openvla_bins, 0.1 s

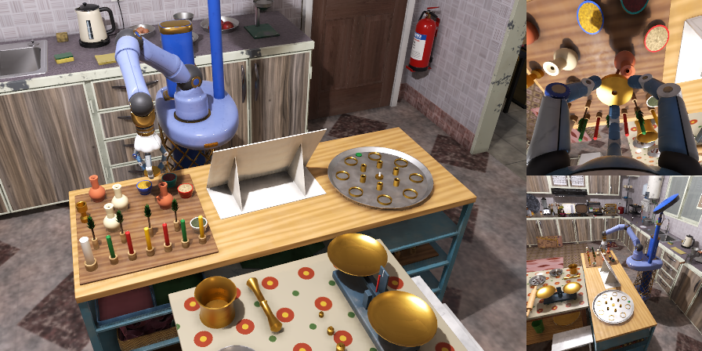R -385 -23 1717, 0 80 59, 92 23 -31, 49, tips 0 -30 146, 27 16 146, -31 19 146. Base. Camera 1176, 0 -81 -59

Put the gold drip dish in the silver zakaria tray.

135 116 135 128 128 128 61 128 128 128 128 128 128 128 128 128 128 128 128
